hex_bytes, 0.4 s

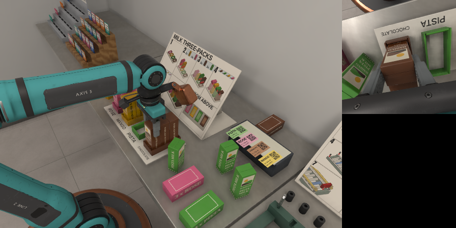R -64 586 618, 0 100 0, -56 0 83, 48. Base. Camera 694, 0 64 77, 100 0 0

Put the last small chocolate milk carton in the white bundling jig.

80280481480080080099F800800800
